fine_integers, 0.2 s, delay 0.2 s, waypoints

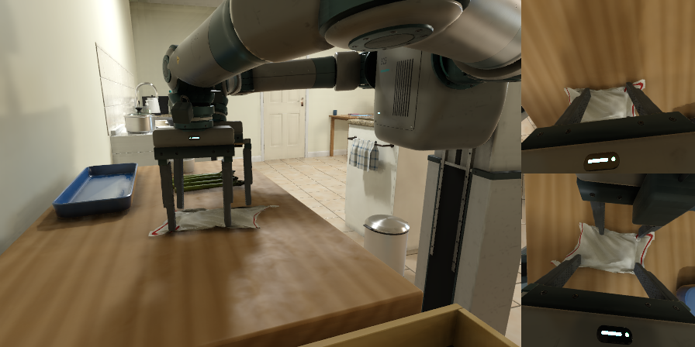R 573 127 25, 0 38 -92, 100 0 0, 128. L 596 214 20, 0 0 -100, 100 7 0, 86. Base. Camera 539 742 235, -10 -96 -24, -99 11 -2
57271,12688,2489,-20064,-20035,-3989,12751,59565,21428,1995,-21356,-23022,-82,8633,0,0,0

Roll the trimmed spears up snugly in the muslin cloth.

57437,12726,2023,-20015,-20113,-3953,12751,59237,21096,1600,-21756,-22646,-60,8133,0,0,0
